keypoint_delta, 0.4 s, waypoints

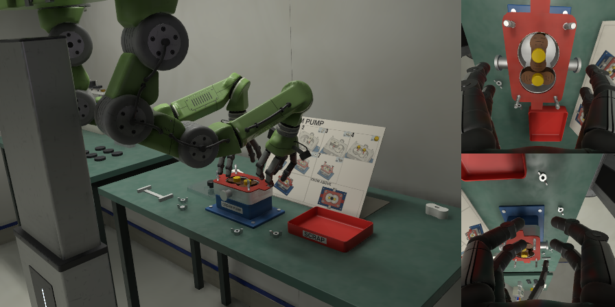R 90 435 1202, -26 93 27, -73 0 -69, 35, tips 18 -25 147, 18 26 147, -18 25 146, -18 -26 147. L 2 453 1375, 0 100 0, 72 0 69, 126, tips 19 74 147, 18 -74 147, -18 -74 147, -18 74 146. Base. Camera 1465, -2 29 96, 100 7 0

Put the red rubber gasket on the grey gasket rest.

R500500500503500503496500497t500500500i500500500m500500500r500500500 L499544500498501495503500503t500498500i500502500m500502500r500498500 B500500500
